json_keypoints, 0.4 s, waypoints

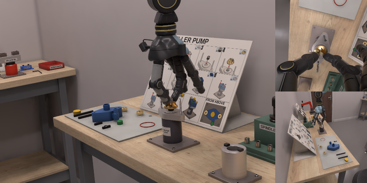R 684 -454 998, 1 0 -100, 90 43 0, 12, tips 0 -19 176, 30 94 176, 0 17 179, -30 103 173. Base. Camera 226 -1652 1334, 28 93 -24, 95 -31 -8
{"arm": {"points": [683.9, -454.4, 1117.7, 670.0, -461.2, 997.7, 698.9, -447.4, 997.8], "thumb": [0.0, -18.6, 175.8], "index": [30.3, 94.3, 175.9], "middle": [0.0, 16.7, 178.6], "ring": [-30.3, 103.0, 173.4]}, "base": [0.0, 0.0, 0.000]}

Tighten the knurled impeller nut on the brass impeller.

{"arm": {"points": [684.6, -453.4, 1116.6, 665.1, -462.8, 996.6, 704.3, -444.0, 996.6], "thumb": [0.0, -23.0, 175.8], "index": [30.3, 98.3, 173.9], "middle": [0.0, 23.2, 178.6], "ring": [-30.3, 106.0, 171.4]}, "base": [0.1, 0.0, 0.000]}
